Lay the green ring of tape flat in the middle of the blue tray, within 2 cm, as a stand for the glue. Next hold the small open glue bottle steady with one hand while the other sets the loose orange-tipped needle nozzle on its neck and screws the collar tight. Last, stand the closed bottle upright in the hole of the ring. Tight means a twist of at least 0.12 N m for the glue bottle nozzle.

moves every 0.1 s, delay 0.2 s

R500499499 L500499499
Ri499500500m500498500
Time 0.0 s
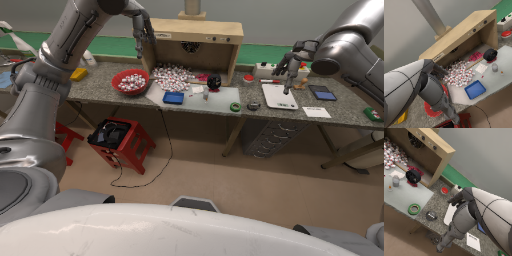C555 R589574362500600500513500599104t509490633i525612635m507613635r489613631e644562281 L461551381500600500487500401104t509510633i525388635m506387635r489387631e394556329

Ri497500500m499479498r500489501
Ri494500500m498453484r499455493
Ri493500499m500441458r499437468
Rm501458454r500446443
Rm502482466r501475449
Rr501494476
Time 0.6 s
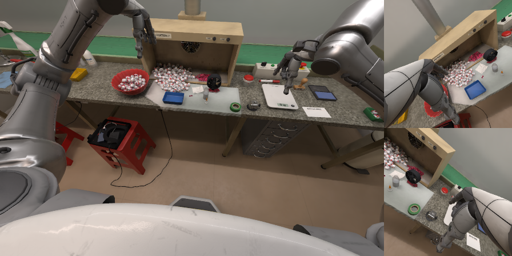C555 R589574362500600500513500599078t509490633i518612634m505556607r488557612e644562281 L461551381500600500487500401104t509510633i525388635m506387635r489387631e394556329

Rm500499493r501499493
Rm500500495r501500497
hold
Rr500501498
Li498500500m499514500r500505501
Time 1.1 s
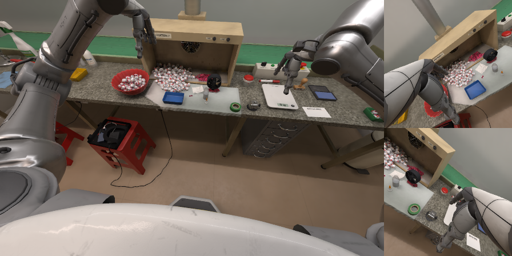C555 R589574362500600500513500599074t509490633i517612634m506547581r489543572e644562281 L461551381500600500487500401104t509510633i525388635m506387635r489387631e394556329

Li495500500m498542489r499529498
Li493500500m499560463r499563474
Li494500500m501548448r501562447
Li496500500m502523458r505535447
Lm501505480
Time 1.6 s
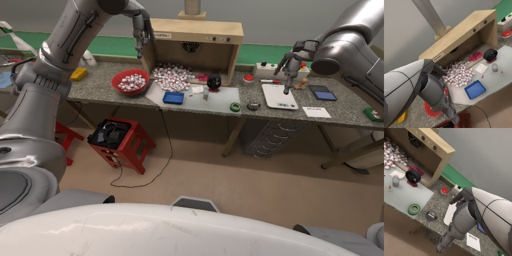C555 R589574362500600500513500599074t509490633i517612634m507547580r489543571e644562281 L461551381500600500487500401079t509510633i519388635m505441612r483437619e394556329

Lm501501494r499501488
Lr500501495
Lm500500499
hold
hold
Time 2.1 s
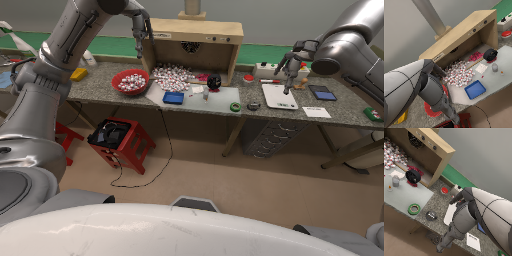C555 R589574362500600500513500599074t509490633i517612634m507547580r489543571e644562281 L461551381500600500487500401073t509510633i516390635m507453580r489457572e394556329

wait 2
R494506503501495498500t501504501i500492502 L493506504500500494500t501496501i500502501e489504492
R488514507501490497500t501508501i499490502 L487513510499499488500t501492501i500506501e476508482
R483519510501486496500t502510500 L481518514499499484500t502490500i500509500e476517479
R482521512502483495500t502509500i500495500 L480521516499499482500t502489500i500510500
R482524512502482495500t500503500i500497500 L480523517499498481500t502490500i500510500
R482524513502483495500t500501500i500499500 L481523516499498481500t502490500i500510500
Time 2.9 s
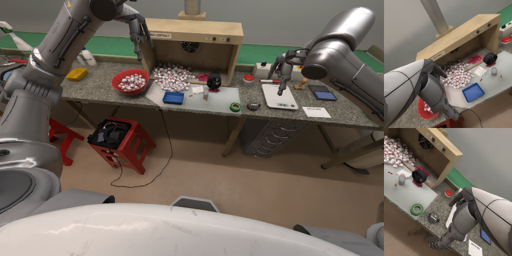C555 R586579365504600501500499600062t510498634i516603636m507547580r489544571e643565283 L457556385514599499488500401062t510502634i516396636m507453580r489457572e387560323

R482524512502483495500t500510501i500492501m500500499r500500499 L480523516499498481500t502490500i500511500
R482523512502482495500t500501500i500500499m500499500r501500500 L480523516499498481500t502489500i500510500
R483523512502482496500t500505500i500495500r500500499 L481523516499498482500t500501500i500501500
R483524511503483496500t500517499i501483500m500500497r500500498 L482523517499498482500t501489499i501511499m500500499r500499498
R485525510503483495500t500498500i500502500m500501500r500500501 L482523517499498482500t500501500i500502500m500500501r500499500
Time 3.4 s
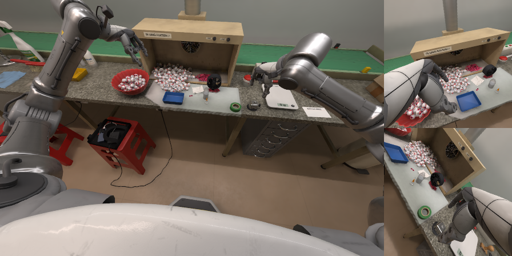C555 R576592373513599507467498594049t511507635i516596636m507547580r489544571e638572287 L448568394548588497491501400038t512487634i516412636m507453580r489457572e380577311

R486527510502483495500r500500501 L482524516498498481500t500498500i499504500m500500501
R485532510502486496500m500500502 L482524516499498481500t500499500m500500501r500500501
R484538511502489497500t499495499i500504499 L482524516499498482500t501488499i501514498m500500498r500500499
R487536509501491498500 L485520513499499485500t502471494i504530492m500500496r500500497
R492528506501494499500 L489515510499499488500t500501500i500498500m500499500r500501500
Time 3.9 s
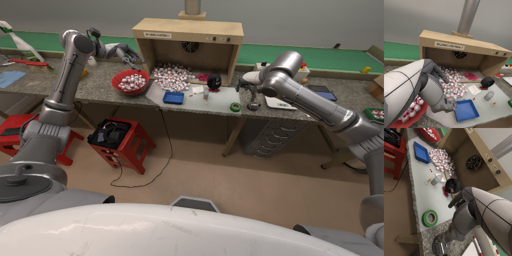C555 R568607380519597515440499580053t511505634i516599636m507547580r489544571e633578290 L439580404575566496494501400032t513483634i516418636m507453581r489456571e382591305

R497515502501497500500 L494507505500499493500t499507501i499489502m500500502
L499502500t497515503i497481504m500500502r500500502
Li499493501
hold
hold
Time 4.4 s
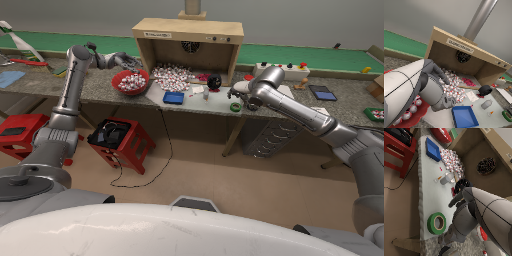C555 R564619383519597518432500574055t511503634i516599635m507547580r489544571e629584291 L434587409586551496495500400025t514478634i517421635m507453580r489457571e385597303

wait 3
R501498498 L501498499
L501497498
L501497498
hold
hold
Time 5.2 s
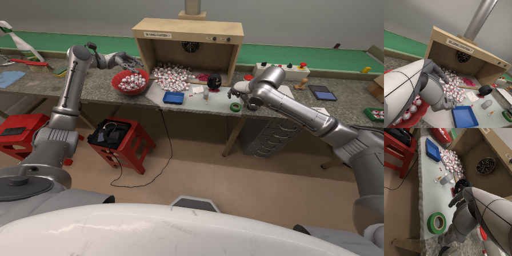C555 R564619383519597518432500574055t511503634i516599635m507547580r489544571e630584291 L435586409586551496496500400028t514480634i516418636m507453580r489456572e385597303

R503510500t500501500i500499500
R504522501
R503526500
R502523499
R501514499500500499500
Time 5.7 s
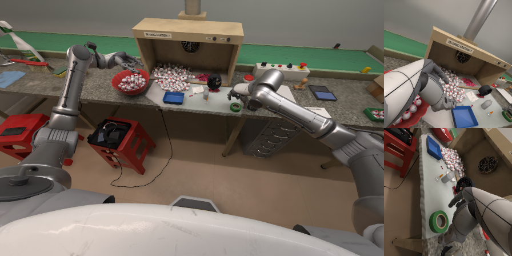C555 R565623383519597518432500574054t511503634i516599635m507547580r489544571e629586290 L435586409586551496496500400028t514480634i516418636m507453580r489456572e385597303

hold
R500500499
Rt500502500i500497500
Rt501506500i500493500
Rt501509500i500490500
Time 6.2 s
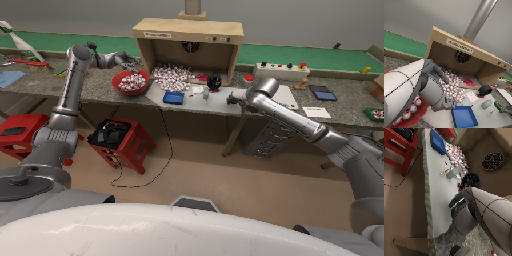C555 R565630383520596517432501574054t511504634i516599635m507547580r489544571e628589289 L435586408586551496496500400028t514480634i516418636m507453580r489456572e385597303

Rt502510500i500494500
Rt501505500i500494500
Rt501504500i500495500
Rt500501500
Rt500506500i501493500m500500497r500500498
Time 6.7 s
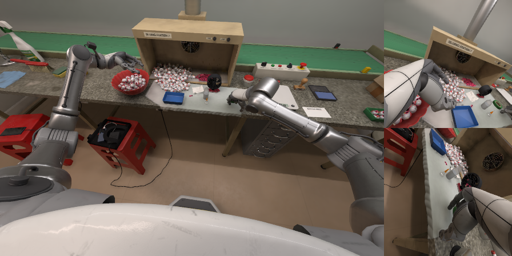C555 R565630383520596518432500574039t513514634i516590635m507547580r489544571e628589289 L435586408586551496496500400028t514480634i516418636m507453580r489456572e385597303

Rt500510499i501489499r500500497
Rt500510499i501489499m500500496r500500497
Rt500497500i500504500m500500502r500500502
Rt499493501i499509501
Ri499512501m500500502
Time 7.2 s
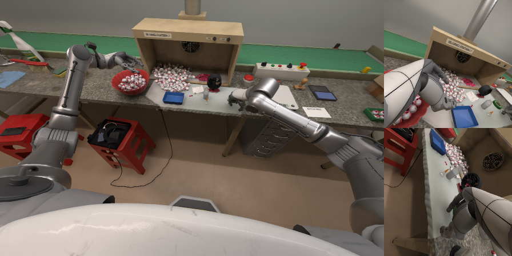C555 R565630383520596518432500574024t514523633i517578634m507547577r489544568e628589289 L435586409586551496496500400028t514480634i516418636m507453580r489456572e385597303

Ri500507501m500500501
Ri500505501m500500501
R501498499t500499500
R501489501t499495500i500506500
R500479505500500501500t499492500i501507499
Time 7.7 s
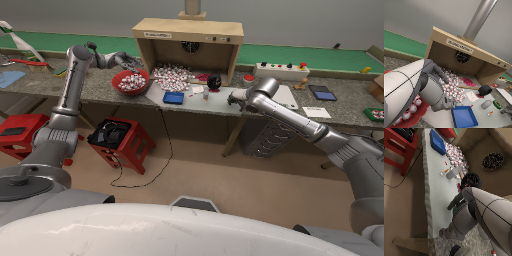C555 R565630383520596518432500574036t513516634i516589636m507547580r489544571e628589289 L435586409586551496496500400028t514480634i516418636m507453580r489456572e385597303

R500474512t498490500i500507500
R501476521t498491500i500505500
R501485529
R500494532
R501499528
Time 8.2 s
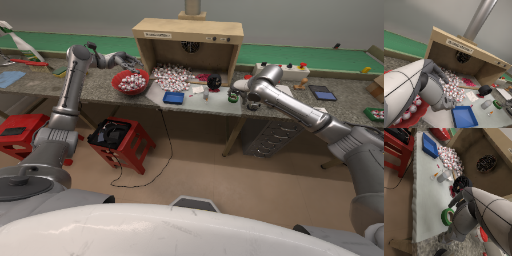C555 R565620391519597517432500574052t511505634i516598636m507547580r489544571e627584294 L435586409586551496496500400028t514480634i516418636m507453580r489456572e385597303

R501500521
R501500511
R500500503
hold
hold
